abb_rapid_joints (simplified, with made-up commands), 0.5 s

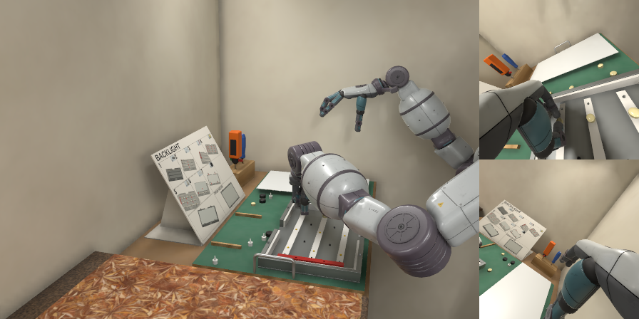R joints 18 31 29 124 46 -82 -6, 585 -482 274, 38 3 -93, 92 8 38, 119, tips 21 -14 152, 30 130 154, 6 130 155. L joints 55 17 -57 89 55 -65 -15, 663 -129 30, 0 0 -100, -38 92 0, 1, tips 24 -43 134, 27 -72 136, 9 -55 79. Torso joints 554. Base. Camera 444 1195 599, 30 -91 -28, -95 -31 -1
T_ROB_R: MoveAbsJ [17.5,31.1,28.9,124.4,46.0,-82.0,-6.2], v10, fine, tool0;
T_ROB_R: g_MoveTo 119.0;
T_ROB_R: Set_thumb [21.3,-13.5,151.9];
T_ROB_R: Set_index [29.9,129.6,153.6];
T_ROB_R: Set_middle [5.8,130.3,154.5];
T_ROB_L: MoveAbsJ [55.5,17.3,-57.1,88.6,55.1,-65.2,-14.6], v10, fine, tool0;
T_ROB_L: g_MoveTo 0.7;
T_ROB_L: Set_thumb [24.2,-42.5,133.6];
T_ROB_L: Set_index [27.1,-71.9,135.7];
T_ROB_L: Set_middle [8.7,-55.4,78.8];
Set_torso [553.7];
Set_base [0.0,0.0,0.0];

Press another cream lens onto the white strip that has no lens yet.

T_ROB_R: MoveAbsJ [17.6,31.1,28.8,124.2,46.0,-81.9,-6.3], v10, fine, tool0;
T_ROB_R: Set_thumb [21.3,-13.4,152.0];
T_ROB_R: Set_index [30.0,129.5,153.6];
T_ROB_R: Set_middle [5.7,130.2,154.5];
T_ROB_L: MoveAbsJ [55.0,17.0,-57.4,87.6,54.9,-64.3,-15.3], v30, fine, tool0;
T_ROB_L: g_MoveTo 0.0;
T_ROB_L: Set_thumb [24.8,-47.8,131.0];
T_ROB_L: Set_index [27.8,-66.5,132.9];
T_ROB_L: Set_middle [8.7,-54.9,79.4];
Set_base [0.0,0.1,0.0];
